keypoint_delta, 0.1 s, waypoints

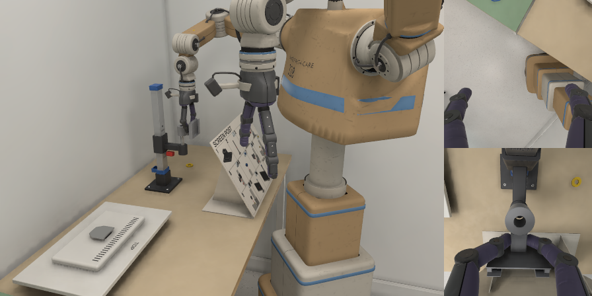R -135 430 1335, -2 100 1, 33 0 94, 15, tips 0 -15 145, 0 17 146. L 55 247 611, 0 100 0, -25 0 97, 126, tips 0 75 146, 0 -74 147. Base. Camera 1447, -1 36 93, 100 3 0

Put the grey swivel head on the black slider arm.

R499507500505500514496501486t500530483i500457471 L500500501 B500500500
